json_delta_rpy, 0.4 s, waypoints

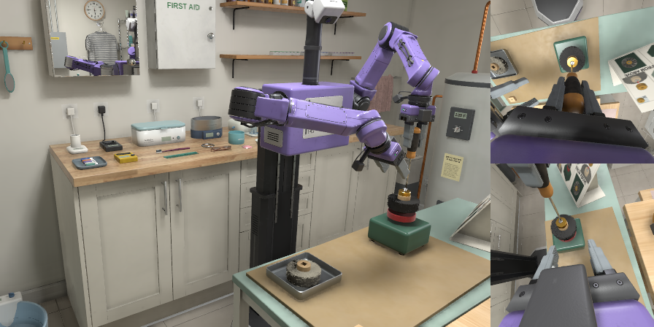R 486 -55 307, 1 71 -71, 100 -2 0, 60. L 456 73 369, 0 0 -100, 36 93 0, 30. Base. Camera 1137 -1088 657, -77 56 -29, 58 81 2

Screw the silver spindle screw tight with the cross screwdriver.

{"right": {"position": {"x": -0.1, "y": 0.1, "z": -0.3}}, "left": {"position": {"x": -2.8, "y": 1.2, "z": 0.7}, "grip": 0.23}}
